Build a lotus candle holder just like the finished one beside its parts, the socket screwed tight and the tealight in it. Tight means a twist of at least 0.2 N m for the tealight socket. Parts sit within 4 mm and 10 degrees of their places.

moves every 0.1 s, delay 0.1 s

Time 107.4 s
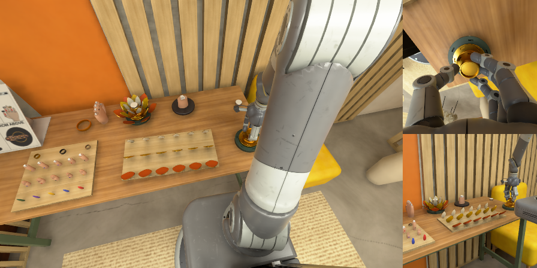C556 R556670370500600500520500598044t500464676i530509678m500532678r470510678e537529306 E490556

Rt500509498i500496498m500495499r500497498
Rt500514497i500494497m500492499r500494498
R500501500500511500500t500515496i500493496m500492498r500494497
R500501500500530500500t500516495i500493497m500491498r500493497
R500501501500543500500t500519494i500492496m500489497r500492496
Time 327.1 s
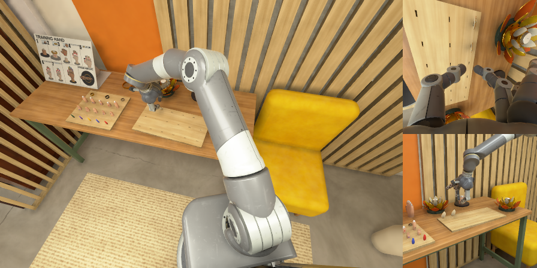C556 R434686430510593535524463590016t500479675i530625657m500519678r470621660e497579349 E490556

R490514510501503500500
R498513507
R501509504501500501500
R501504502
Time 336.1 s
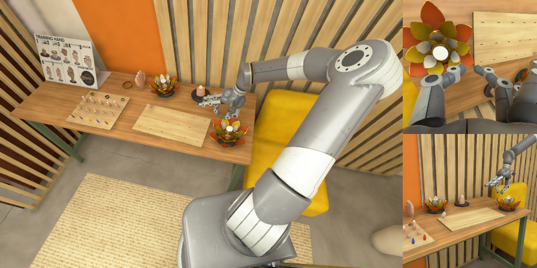C556 R519681406468595506417469547016t500479676i530624657m500519678r470621660e574557331 E490556

R450501513501525499500r500503497
R453501511502523499500
R455501511502522499500
R455501512502520499500r500503497e451492505
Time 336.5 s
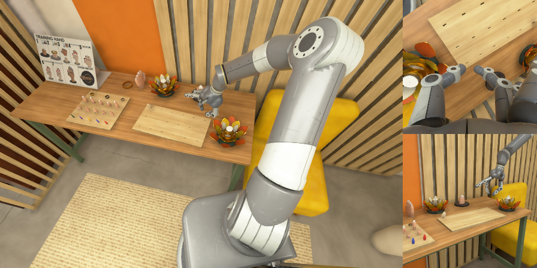C556 R498682411475595518441471575016t500479676i530624657m500519678r470619662e551551336 E490556

R455502512502520499500e456497506
R455502512503520499500r500503497e457500506
R453502512504519499500r500503497e456503505
R451503513504519498500r500503497e456507506
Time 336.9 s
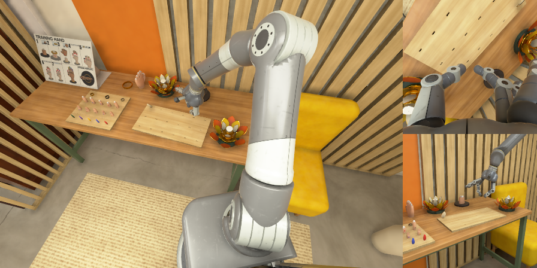C556 R478682417483595527467469589016t500479676i530624657m500519678r470618663e532553340 E490556

R448503514504519498500e454512507
R446503515505519498500e448514504
R445504515507518498500e442516500
R443504515508517498500r500506495
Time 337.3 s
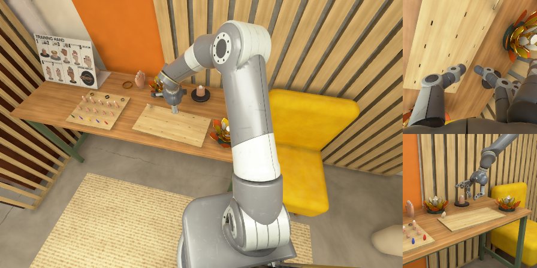C556 R456683423494593535493465593016t500479676i530624657m500519678r470616665e510560342 E490556

R441504516508517498500
R440505517508516498500
R445506516509513497500r500505496
R451506514509511497500r500505496
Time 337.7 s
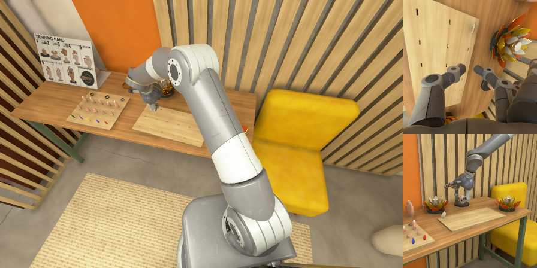C556 R431684431506589544515455588016t500479676i530624657m500519678r470618662e485575341 E490556

R460507513507509498500r500505496
R471511512506506498500r500504496
R483514510505503499500
R493514507r500503497
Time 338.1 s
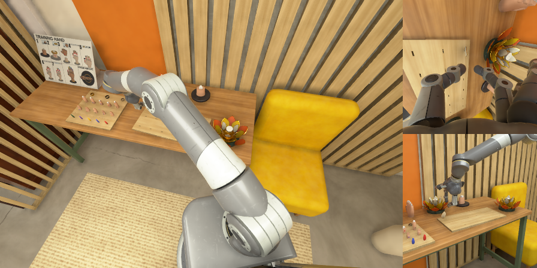C556 R415688436515585551524447581016t500479676i530624657m500519678r470622659e471593339 E490556

R500511504
R501506502r500503497
Rr500504496
hold
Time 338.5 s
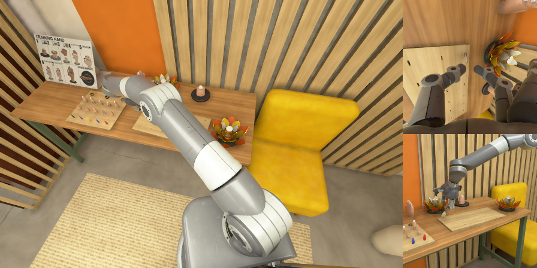C556 R414691438515584552524446581016t500479676i530624657m500519678r470621660e470596339 E490556

Rr500503497
R501505502
R502512505500499500500
R503518508r500503497
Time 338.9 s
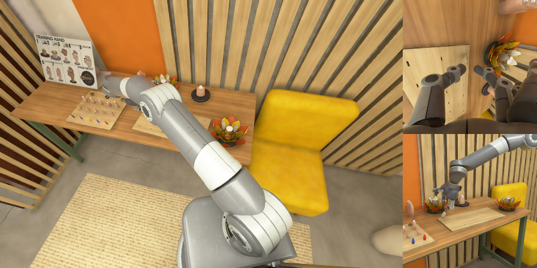C556 R415693439515584552524446581016t500479676i530624657m500519678r470620661e470598340 E490556

R503521509
R502521508t500505500m500495500r500505496
R502518507
R502513505m500495500
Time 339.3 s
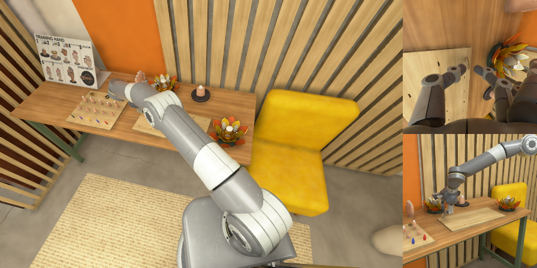C556 R416701442515584552523446581011t500482676i530624657m500516678r470621660e470607342 E490556

R501507502t500501500m500497499r500503497
Rt500503499i500495505m500494498r500499501
Rt500501500i500500501m500498499r500502498
Rt500503499i500496503m500495498r500501499
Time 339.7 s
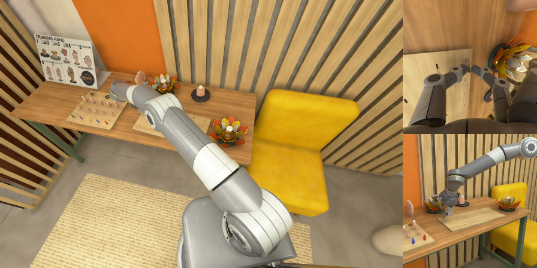C556 R416703443515584552523446581003t500484675i530623659m500511677r470621660e470608342 E490556

Rt500503499i500496503r500498502
Rt500504500i500503498m500498501r500503497
Rt500498501m500503502
Rt500501500i500507494m500499500r500503497
